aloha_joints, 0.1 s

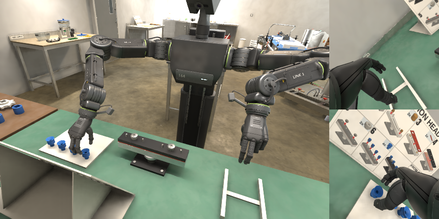R joints 99 49 -121 88 62 -42 61, 623 -287 64, 0 0 -100, 100 -6 0, 44, tips 12 11 104, 20 68 105, 6 68 105, -8 34 55, -18 33 50. L joints 117 61 -121 116 64 -59 66, 534 253 169, 0 0 -100, -100 -4 0, 66, tips 12 0 105, 20 -78 106, 5 -79 105, -8 -34 55, -18 -33 50. Torso joints 696. Base. Camera 1001 158 537, -82 -29 -50, -36 93 5
[2.041, 1.060, -2.107, 2.027, 1.119, -1.029, 1.157, 0.82, 0.012, 0.000, 0.105, 0.020, -0.078, 0.106, 0.005, -0.079, 0.105, -0.008, -0.034, 0.055, -0.018, -0.033, 0.050, 1.735, 0.860, -2.119, 1.541, 1.084, -0.725, 1.067, 0.55, 0.012, 0.011, 0.104, 0.020, 0.068, 0.105, 0.006, 0.068, 0.105, -0.008, 0.034, 0.055, -0.018, 0.033, 0.050, 0.696, 0.000, 0.000, 0.000]

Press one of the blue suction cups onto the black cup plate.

[2.041, 1.061, -2.107, 2.027, 1.119, -1.029, 1.157, 0.82, 0.012, 0.000, 0.105, 0.020, -0.078, 0.106, 0.005, -0.079, 0.105, -0.008, -0.034, 0.055, -0.018, -0.033, 0.049, 1.733, 0.858, -2.118, 1.543, 1.079, -0.726, 1.073, 0.56, 0.012, 0.010, 0.104, 0.021, 0.069, 0.105, 0.006, 0.068, 0.105, -0.008, 0.034, 0.055, -0.018, 0.033, 0.050, 0.696, 0.000, 0.000, 0.000]
